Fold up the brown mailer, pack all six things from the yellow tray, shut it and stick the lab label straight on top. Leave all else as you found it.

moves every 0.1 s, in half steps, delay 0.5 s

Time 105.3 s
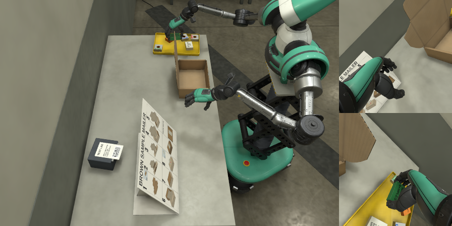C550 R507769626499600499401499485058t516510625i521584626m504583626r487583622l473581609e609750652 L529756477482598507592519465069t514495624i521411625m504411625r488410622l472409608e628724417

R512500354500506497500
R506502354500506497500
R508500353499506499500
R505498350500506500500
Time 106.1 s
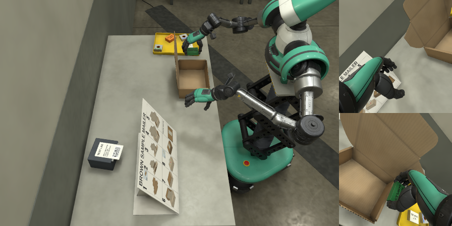C550 R528765573500600499400500495058t515510624i521584626m504583626r487583622l473581609e598759633 L529756477482598507592519465069t514495624i521411625m504411625r488410622l472409608e628724417

R507602428e504508479
R503620466e520520503
R500616492e534536508
R497590503e534534506
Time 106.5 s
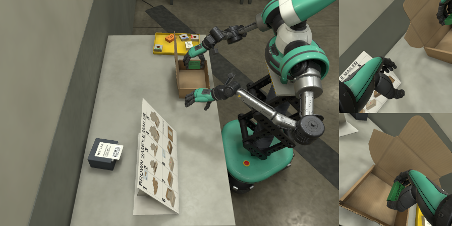C550 R528765546500600499400500499058t515510624i521584626m504583626r487583622l473581609e587759610 L529756477482598507592519465069t514495624i521411625m504411625r488410622l472409608e628724417

R497556506
R500524506
R501506504
R501500501
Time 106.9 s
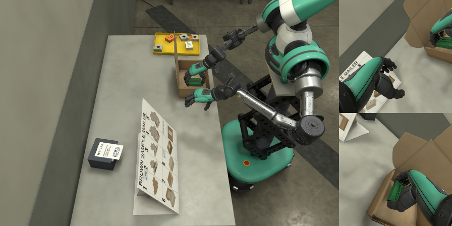C550 R529785533500600500400500501058t515510624i521584626m504583626r487583622l473581609e590762608 L529756477482598507592519465069t514495624i521411625m504411625r488410622l472409608e628724417

hold
Rt499535492i500488499m501483496r501494499
R500498500t499512499i500496500m500494499r500498500
R500496500t500499500i500501500m500501500r500501500l500501500
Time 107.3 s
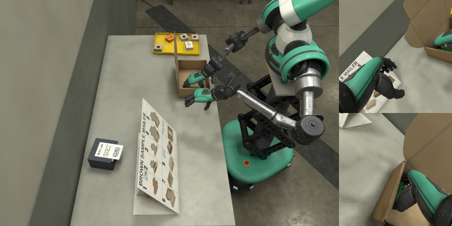C550 R529795534500600499400500500058t515510624i521584626m504583626r487583622l473581609e593765608 L529756477482598507592519465069t514495624i521411625m504411625r488410622l472409608e628723417

Rt500499500l500502500
R500496500t500499500i500502500m500502500r500502500l500503500
Rt500499500i500503500m500502500r500503500l500503500
R500494500t500496500i500506500m500505500r500506500l500505500
R500472500t500491500i500510500m500509500r500510500l500506499
